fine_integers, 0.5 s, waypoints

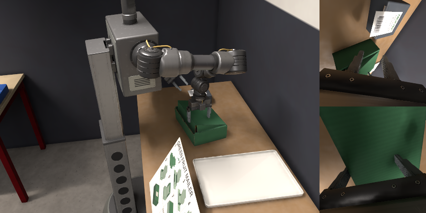R 362 -60 901, -1 0 -100, 100 4 -1, 107. L 382 251 933, 54 -49 -68, 76 -7 65, 46. Base. Camera -151 -1258 1835, 20 81 -55, 96 -27 -5
36230,-6046,90060,-21753,-22625,89,10712,38213,25131,93262,18452,14185,1740,4637,0,0,0

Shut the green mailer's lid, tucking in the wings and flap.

35087,-6105,88112,-21103,-22085,1414,10427,39058,28535,91083,17613,11747,2760,4637,-8,1,-1
